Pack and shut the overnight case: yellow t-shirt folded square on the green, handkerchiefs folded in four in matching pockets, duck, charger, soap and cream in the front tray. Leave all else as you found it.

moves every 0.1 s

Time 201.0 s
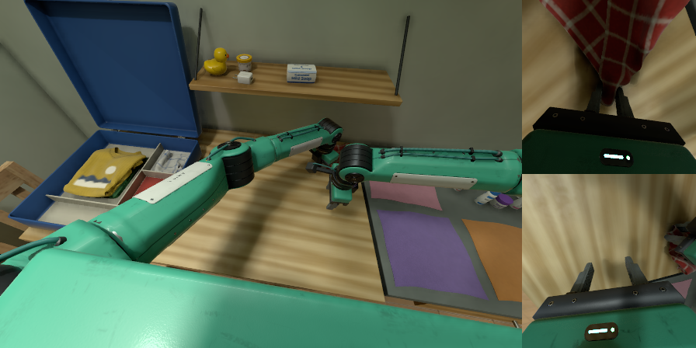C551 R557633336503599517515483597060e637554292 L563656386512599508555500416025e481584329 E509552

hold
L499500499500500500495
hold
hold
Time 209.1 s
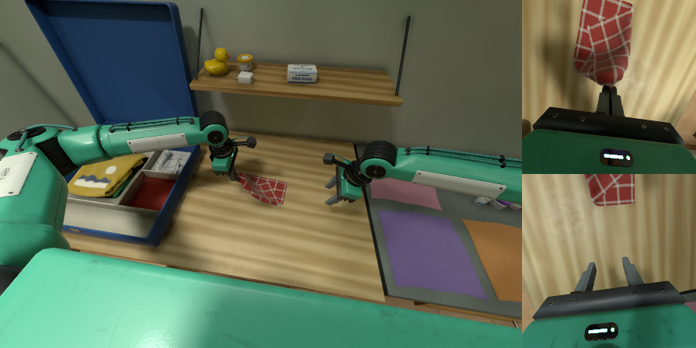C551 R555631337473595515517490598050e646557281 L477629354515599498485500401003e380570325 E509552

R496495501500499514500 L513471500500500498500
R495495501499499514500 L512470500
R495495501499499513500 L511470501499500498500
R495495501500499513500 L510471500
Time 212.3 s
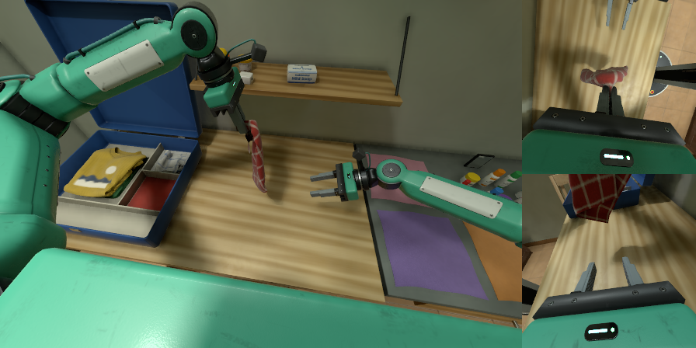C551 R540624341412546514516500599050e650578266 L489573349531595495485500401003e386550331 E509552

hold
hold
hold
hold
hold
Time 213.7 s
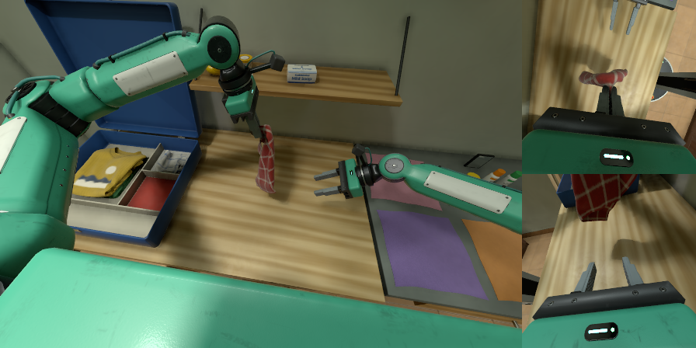C551 R544624341419557513516500599050e651574267 L500579351531595496490500401003e393552335 E509552

R508498501499500492500e500486507 L522514505501496500500
R508498501499500492500e500488506 L520514505501496500500
R508499501499500491500e499489507 L517515504500497500500
R507500502499500490500e497489510 L514517504500497499500
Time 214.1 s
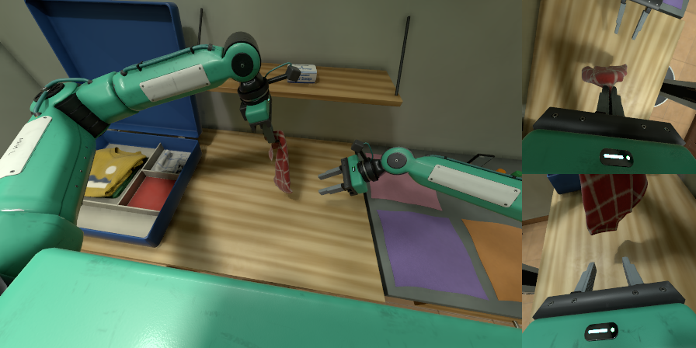C551 R548624342427567512516500599050e651568269 L508586353531595498495500400003e401554339 E509552

R506499503498500489500 L512519504500496499500
R506499503498500487500 L509520503500496500500
R506499504498500487500 L505520503500496500500e504508501
R502500504498500488500 L500519502501497499500e499508499
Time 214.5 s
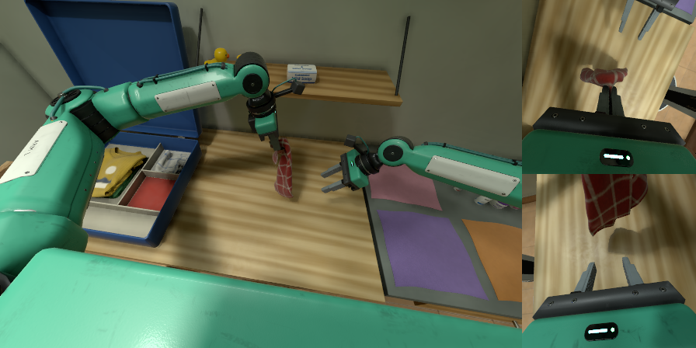C551 R551624344440579510516500599050e649562274 L512595355531595500501500400003e404558339 E509552

R498500503499500489500 L494517501e491511496
R496501502499500489500 L486517500500499498500e486511493
R494501502498500490500 L480517499500499497500
R493502502498500491500 L478517498500500497500
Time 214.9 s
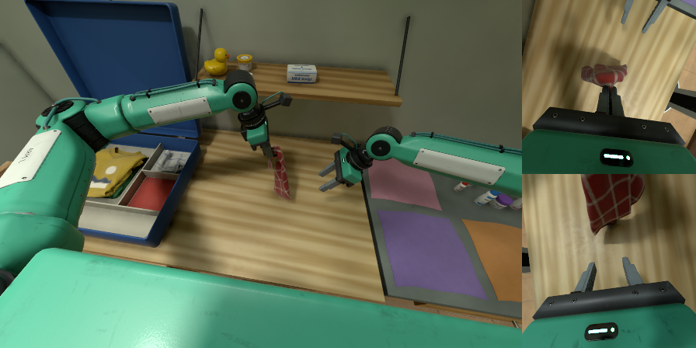C551 R549625346453588508516500599050e646558281 L506603355534594501503500400003e398562336 E509552

R493501502499500491500 L478516498500500498500
R493500503499500492500 L479516498500500498500
R493500503499500493500 L480516498500500497500
R492501503499500493500 L481515498500500497500
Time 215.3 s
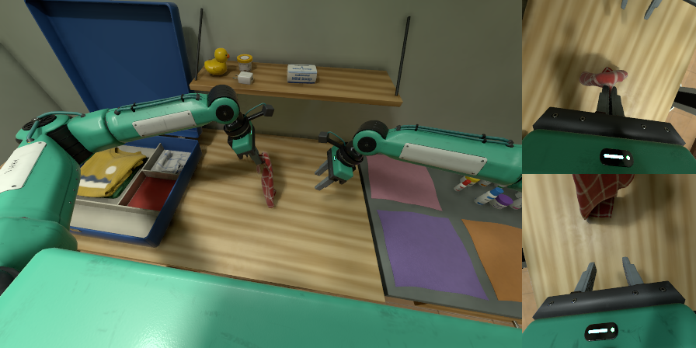C551 R546625347463593506516500599050e641556289 L497610355538593501503500400003e388567330 E509552

R491501502499500494500 L480515499500500497500
R491502502499500494500 L479514499500500497500
R491502501499500494500 L478514499500500496500
R490503501500500494500e484494517 L477514498500500496500
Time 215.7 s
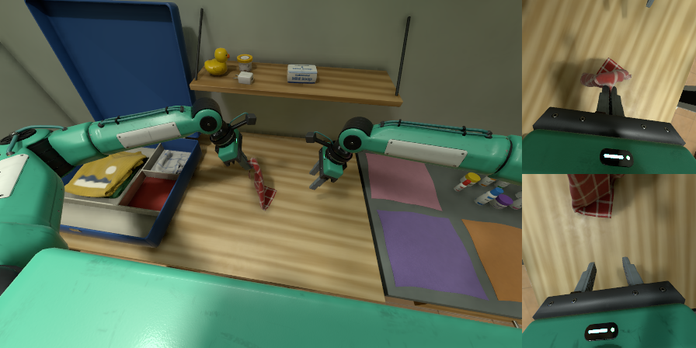C551 R542627348471596505516500599050e635554295 L488617355543590501503500400003e379571323 E509552

R490504500500500495500 L476513498500500496500
R491504500499500495500 L478512498500500497500
R494503500499500495500 L482510498500500497500e485501485
R496502500 L490505498e491497492
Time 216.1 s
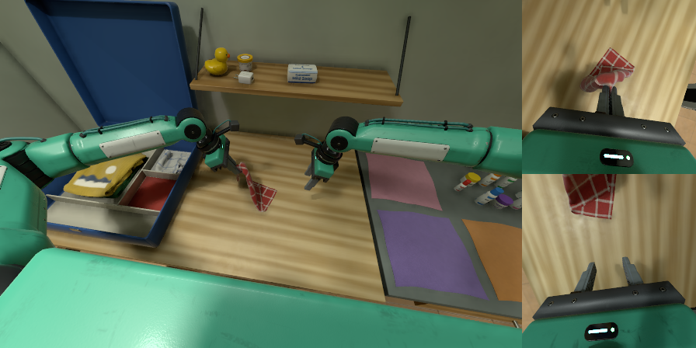C551 R539628349479598504516500599050e630552301 L479622355547588501503500400003e370572315 E509552

R499500499500500499500 Le498499498
L501499499
hold
hold
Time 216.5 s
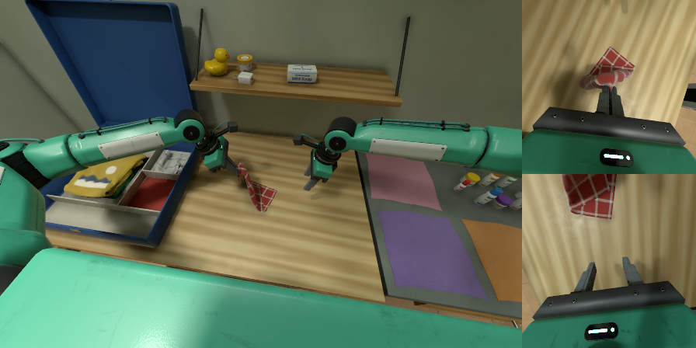C551 R539629349479598504516500599050e629552302 L479622354547588501503500400003e369572314 E509552

hold
hold
hold
hold
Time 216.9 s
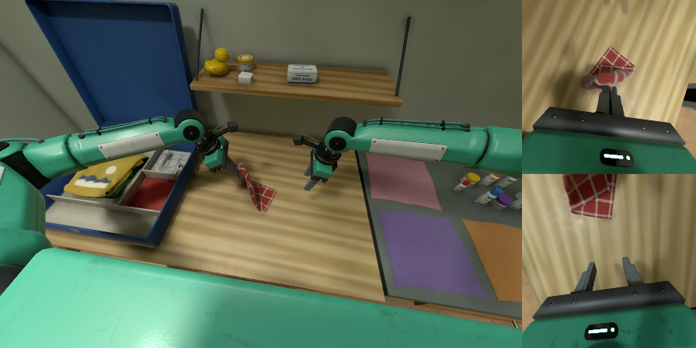C551 R539629349479598504516500599050e629552302 L479622354547588501503500400003e369572314 E509552

hold
R490505500499504498500
R480511500499508495500
R474514500498509494500
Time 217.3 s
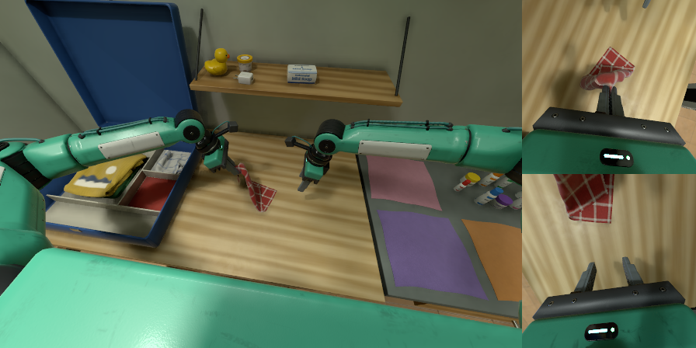C551 R533632349484599504523500597050e624553306 L479622354547588501503500400003e369572314 E509552

R473513500498509495503
R473513500499509495500
R474513500499508495495
R474514500499508495500e467505518
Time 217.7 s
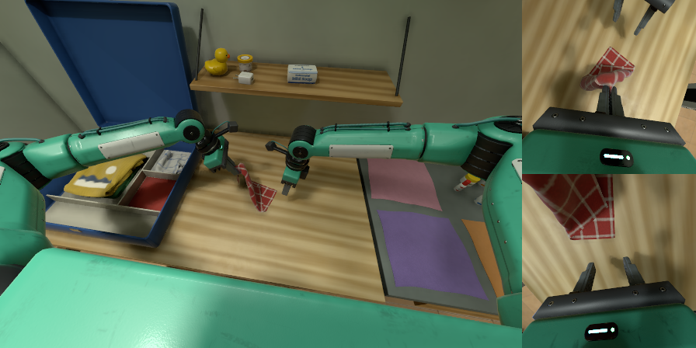C551 R522638350492600502535501594048e611556314 L479622354547588501503500400003e369572314 E509552

R474515500499508496500
R475516500499507496500
R479516500499507496500
R485517499499505497500
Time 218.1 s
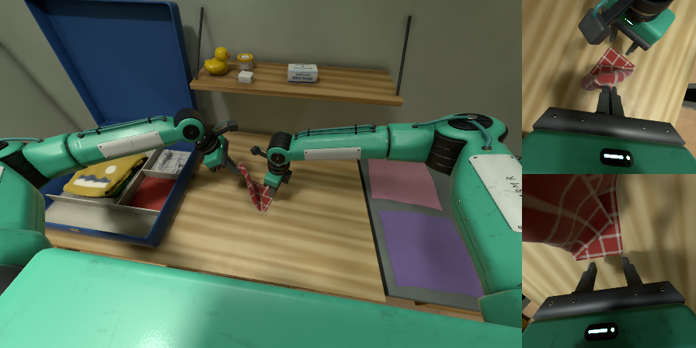C551 R512645350498600501545500589048e597559320 L479622354547588501503500400003e369572314 E509552

R490516499499503498500
R495509499
hold
R501499499
hold
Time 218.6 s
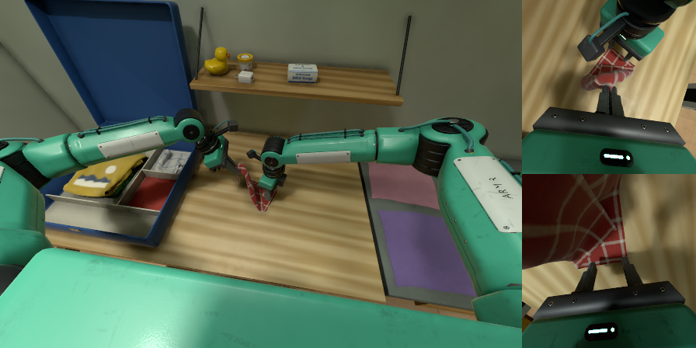C551 R509649350500600500547500588048e593562321 L479622354547588501503500400003e369572314 E509552

hold
hold
hold
R502499500
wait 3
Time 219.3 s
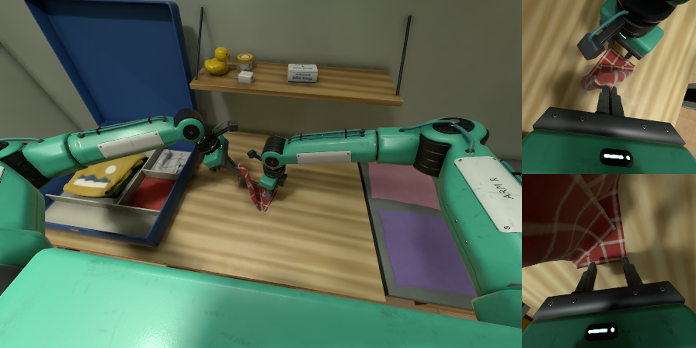C551 R510649350500600500547500588048e593562321 L479622354547588501503500400003e369572314 E509552

R500505498
R500510498
R500513498
R499511499e494504501
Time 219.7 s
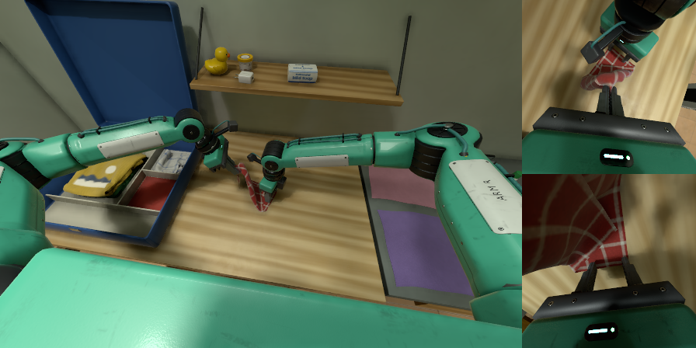C551 R510653350500600500547500588048e592565321 L479622354547588501503500400003e369572314 E509552

R500509498e495503501
R500505499e497505500
R501504498e498504500
R501502499e499502500
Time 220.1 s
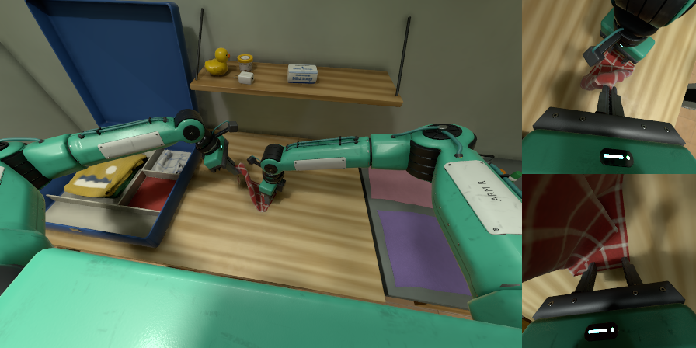C551 R509656350500600500547500588048e591566321 L479622354547588501503500400003e369572314 E509552

hold
R501502499500500500494
hold
hold
hold
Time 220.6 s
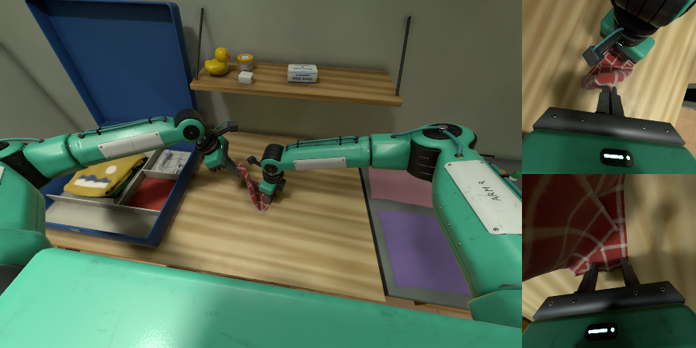C551 R509656350499600500547500588042e591566322 L479622355547588501503500400003e369572314 E509552

R501502499500500500496
hold
hold
R501502499500500500496
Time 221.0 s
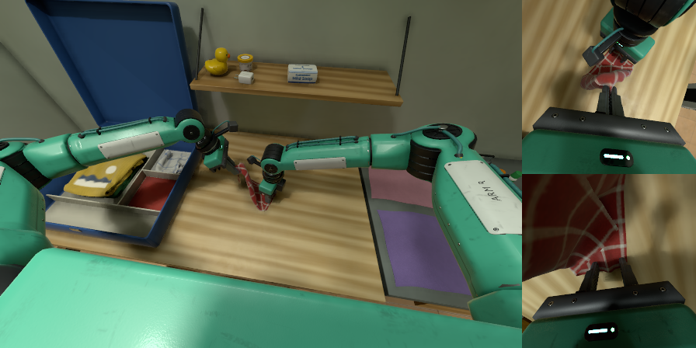C551 R509656350499600500547500588038e591566322 L479622355547588501503500400003e369572314 E509552

hold
hold
hold
R501502498500500500495
hold
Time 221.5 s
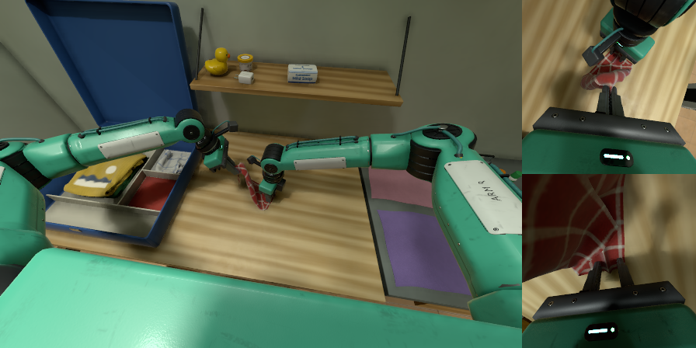C551 R509656350499600500547500588030e591566322 L479622355547588501503500400003e369572314 E509552

hold
hold
R501502499500500500496
hold
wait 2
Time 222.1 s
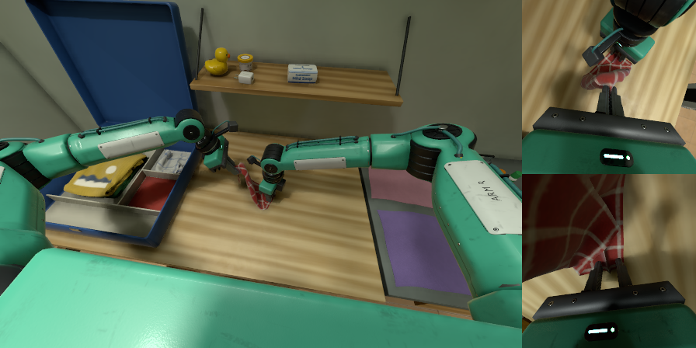C551 R509656350499600500547500588026e591566322 L479622354547588501503500400003e369572314 E509552

R501502499500500500495
hold
hold
hold
R501502498500500500496
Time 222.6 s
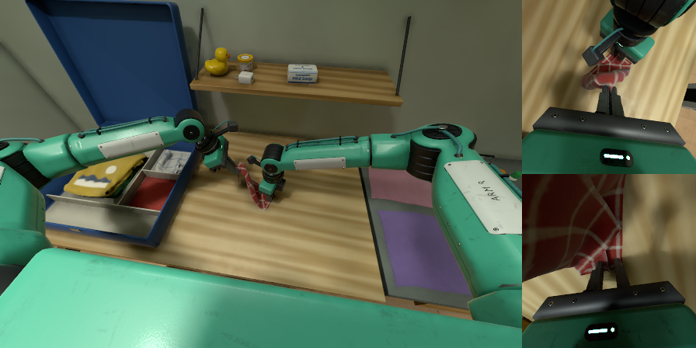C551 R509656350500600500547500588021e591566322 L479622355547588501503500400003e369572314 E509552

hold
hold
hold
R501502498500500500495
hold
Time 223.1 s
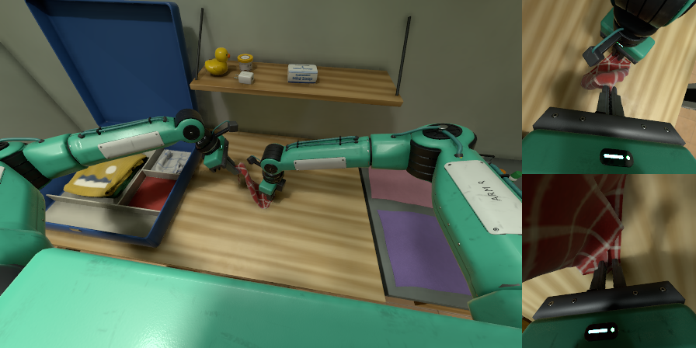C551 R509656350500600500547500588013e591566322 L479622354547588501503500400003e369572314 E509552

hold
hold
R501502499500500500496
hold
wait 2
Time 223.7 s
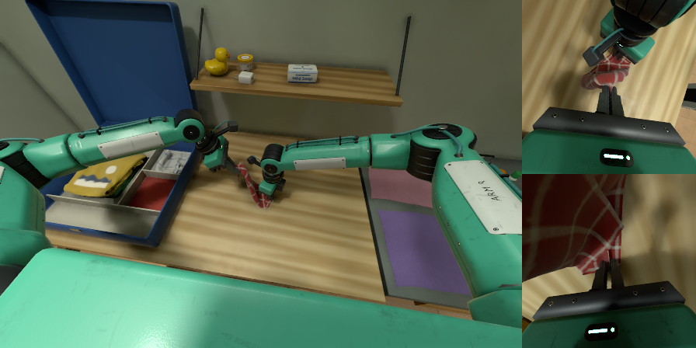C551 R509656350500600500547500588008e591566322 L479622355547588501503500400003e369572314 E509552

R501502499500500500497
hold
R502502499500500500505
hold
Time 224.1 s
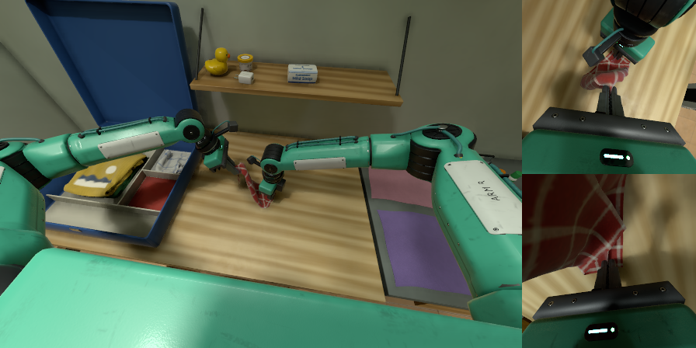C551 R509656350500600500547500588004e591566322 L479622355547588501503500400003e369572314 E509552

R501502499500500500495
hold
hold
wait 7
R503495499 L501499500501501502500
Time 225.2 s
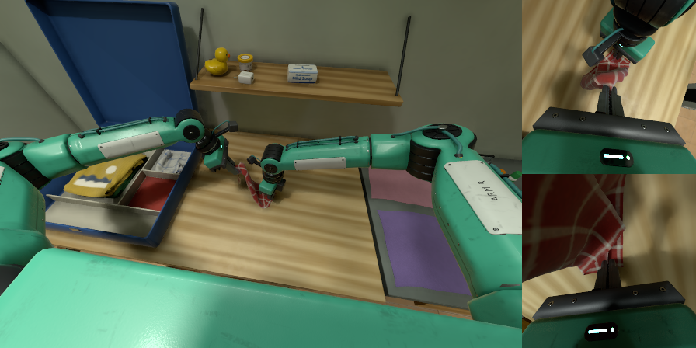C551 R509656350500600500547500588002e591566322 L479622355547588501503500400003e369572314 E509552

R505487499 L501498500502501504500
R506482500501500500500 L501498500503502506500
R508483500502499500500 L501498500504502507500
R511485501 L502498500505503507500
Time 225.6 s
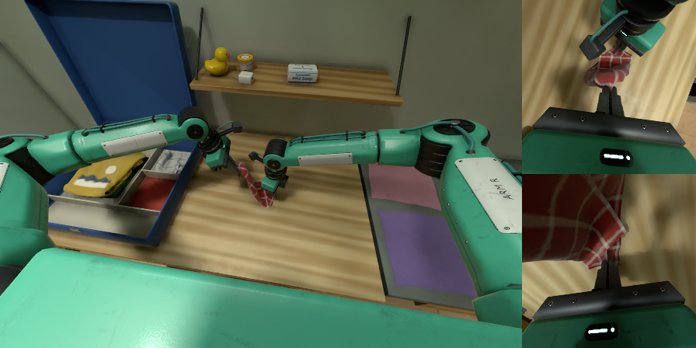C551 R512650350500600502546499589002e595562321 L479622355540591503500504400003e372571317 E509552

R513486501502498499500 L503499500505503508500
R517487501503498499500 L503499500505503508500
R518489500503498500500 L504498500505504508500
R518489501502498500500 L503498500505504508500
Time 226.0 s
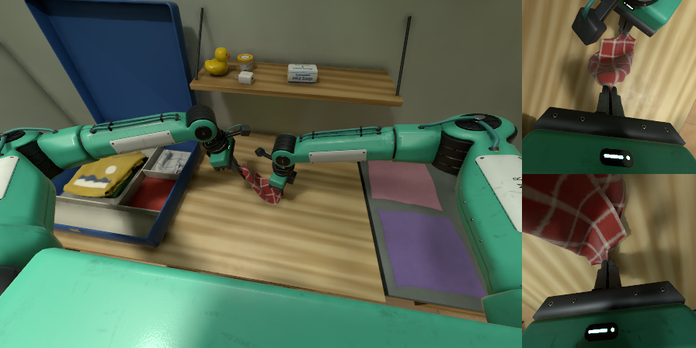C551 R518645351500600505544495590002e601558319 L480621355530595508494511401003e376569321 E509552

R516488502502498499500e511489496 L503499500505504508500
R516489503504498499500 L503499500506504508500
R516489503505498499500 L504498500507504508500
R517489504504499499500 L505498501508503509500
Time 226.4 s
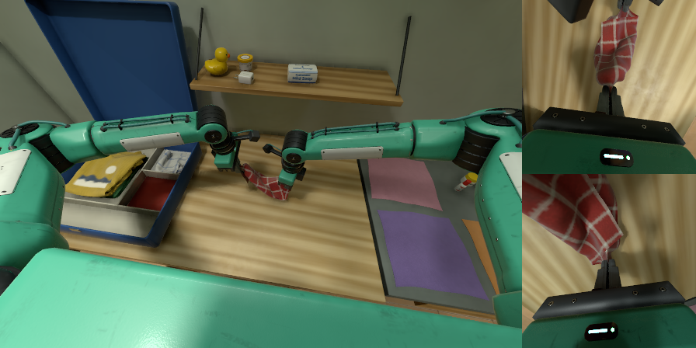C551 R525640352501599510541490591002e607554316 L481621356519597515486518403003e381568325 E509552

R517489505504499499500 L505498501508504509500
R516491504505499499500 L504498500508504508500
R512493502505498499500 L503498499507504507500e513494509
R507496501 L502499499505502505500
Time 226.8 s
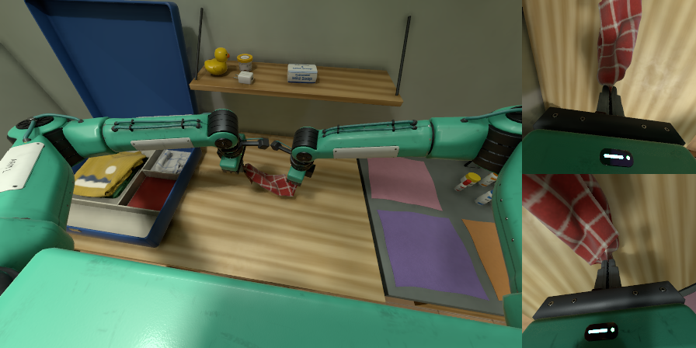C551 R531636355502599517539483591002e612551314 L483621357509596526478527406003e386566329 E509552

hold
hold
hold
hold
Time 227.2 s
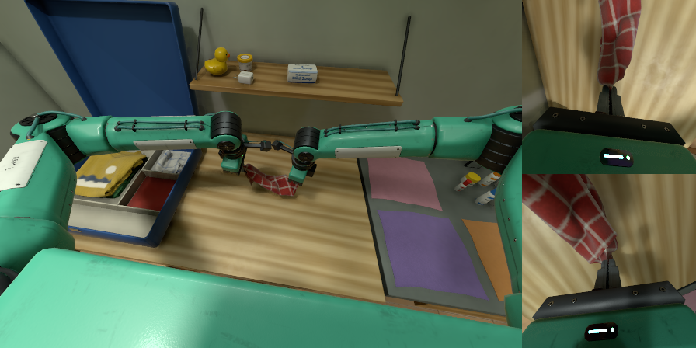C551 R532636355502598517539483591002e612550313 L483621357507596527478528407003e387565330 E509552

hold
hold
hold
hold
hold
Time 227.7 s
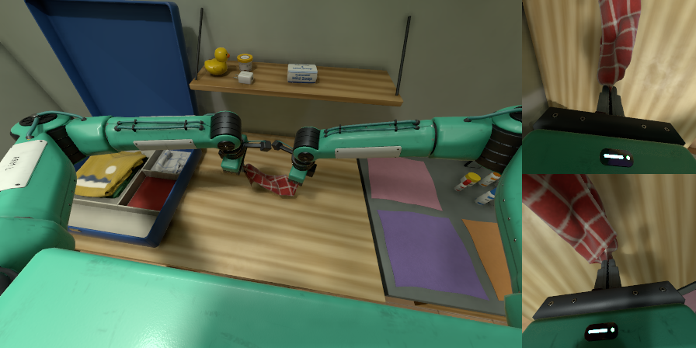C551 R532636355502598517539483591002e612550314 L483621357507596527478528407003e387565330 E509552

R503494501502498499500 L500500499503499500500
R506489503503496499500 L500502500507497500500
R507486504503496499500 L500503500509497500500
R508486504503496498500 L501502500509497501500
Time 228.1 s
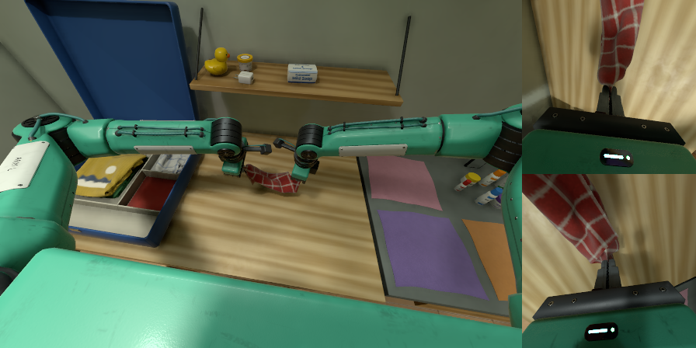C551 R534632356503598521535480592002e614548312 L483622357506593535481536409003e387566330 E509552

R508486504504495498500e504489497 L501502501508496501500
R508487504504495498500e506489496 L500503500508496500500
R507489504503496498500e504491497 L500502500509497500500
R506490504503496499500 L500500500508497500500
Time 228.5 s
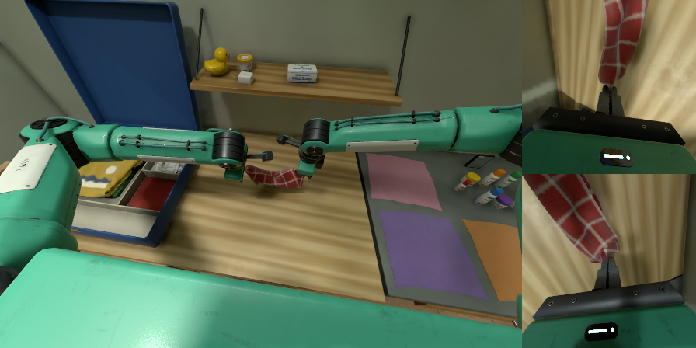C551 R537628358504597525528475593002e616544311 L483623358503589545485545412003e389569330 E509552

L501499500505498500500
hold
R500499499
hold
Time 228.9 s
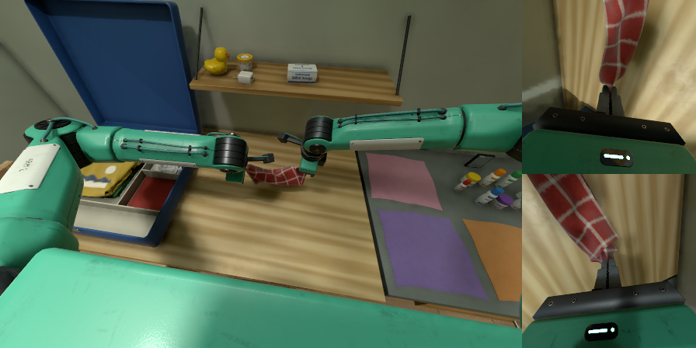C551 R538626359504596527525473593002e617542310 L483623358502586550487550415003e389569331 E509552

hold
hold
hold
R499499499
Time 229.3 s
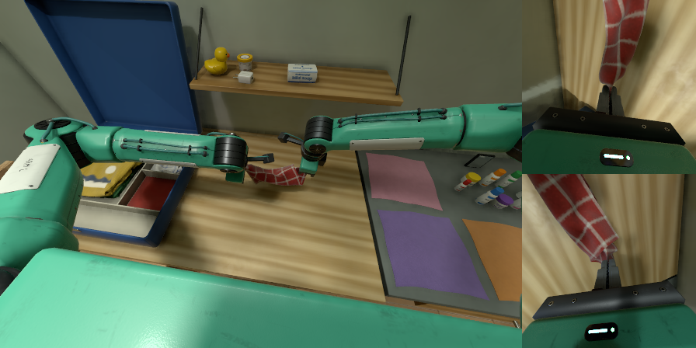C551 R538626359504596527525473593002e617542310 L483623358502586550487550415003e389569331 E509552

hold
hold
hold
hold
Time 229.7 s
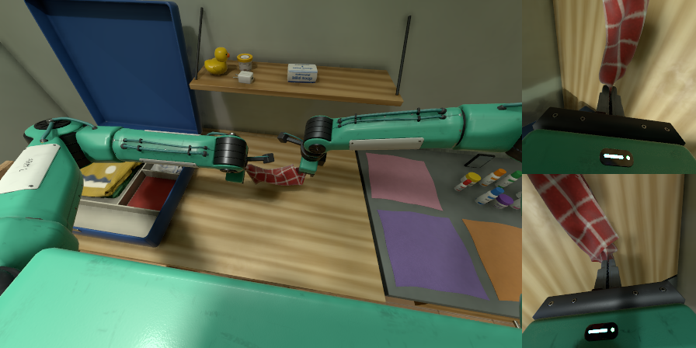C551 R537626359504596527525473593002e617542310 L483623358502586550487550415003e389569331 E509552

R501505498 L500504498
R501510498 L500509497
R500513499 L499511498
R500513499 L499511498
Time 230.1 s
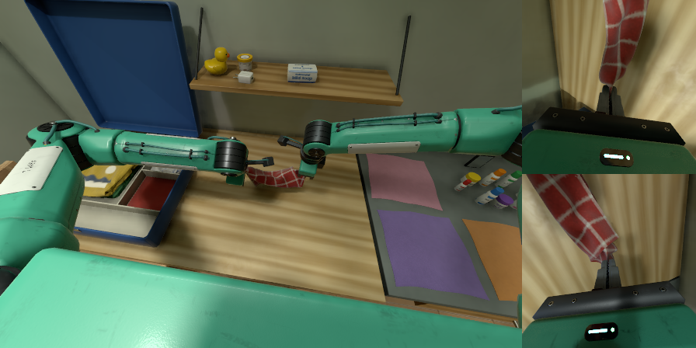C551 R538629359504596527525473593002e617545311 L483626357502586550487550415003e389571330 E509552

R501511499 L499510497
R501511499 L499509496
R500510498500499499500 L499507494500499499500
R499508496499498499500 L499505492
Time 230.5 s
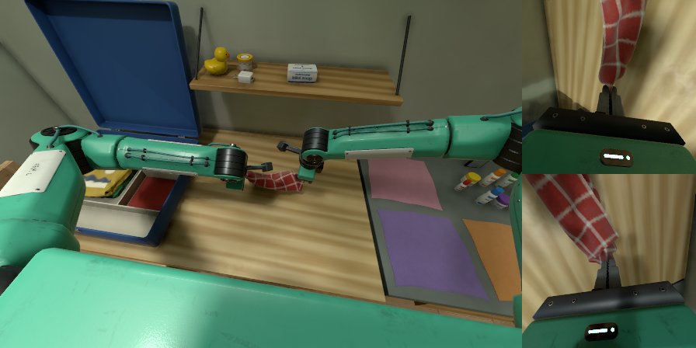C551 R538634359504596527525473593002e616548311 L482630357502586550487550414003e389573329 E509552

R499506493498498500500 L499504488500499498500e500502498
R500506491 L499504485500498498500
R500506492499499500500 L500503485500498498500
R499506493498498500500 L500504486500498499500
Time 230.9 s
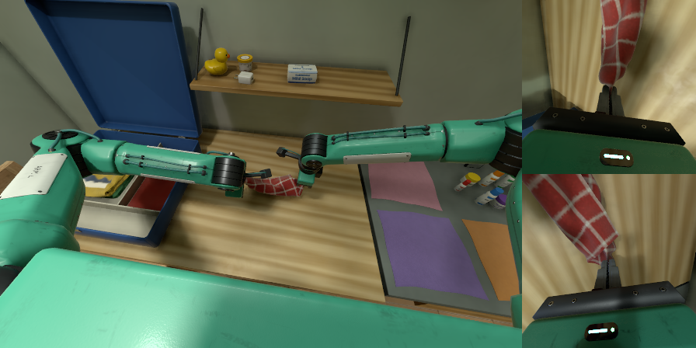C551 R537638356504597525523475594002e616550311 L482633352503586550491550414003e388575328 E509552

R498506494498498500500 L500505487499498499500
R499507494499498500500 L500506487498498498500
R499506494499498500500 L500506488498497498500
R499506494498499500500 L500506488499497498500
